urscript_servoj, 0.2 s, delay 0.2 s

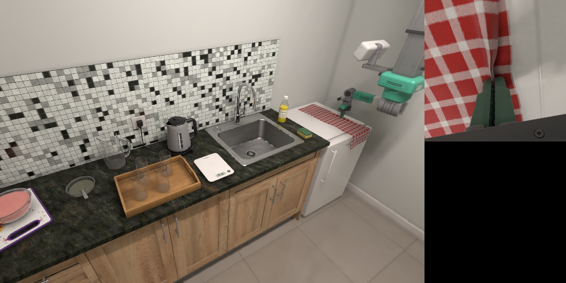R joints 82 69 -91 91 69 -90 7, 427 -306 864, 0 0 -100, 4 -100 0, 3. Torso joints 154. Base. Camera -566 1566 1837, 72 -41 -57, -50 -87 -1
servoj([1.4388, 1.2096, -1.5798, 1.5909, 1.2118, -1.5671, 0.1184])
rq_move(249)
set_torso([0.154])
set_base([0.000, 0.000, 0.0000])

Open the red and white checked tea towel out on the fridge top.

servoj([1.4414, 1.2034, -1.5849, 1.6070, 1.2070, -1.5698, 0.1335])
rq_move(252)
